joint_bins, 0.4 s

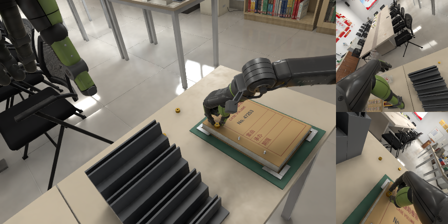R joints 38 66 -40 115 -133 72 -134, 486 -331 47, 0 0 -100, 100 -9 0, 0, tips 7 37 124, 16 59 126, 6 45 69, -10 41 63, -22 41 56. L joints 113 7 -53 68 61 -115 50, 515 29 450, 0 0 -100, -100 0 0, 96, tips 15 12 123, 21 -106 124, 4 -106 125, -13 -107 122, -28 -104 102. Torso joints 331. Camera 270 132 567, 49 -57 -66, -83 -53 -16

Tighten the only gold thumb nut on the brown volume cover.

128 128 128 128 128 128 128 28 127 112 131 126 143 131 128 128 128 128 128 128 128 128 128 128 128 128 128 128 128 128 255 128 128 128 128 128 128 128 128 128 128 128 128 128 128 128 128
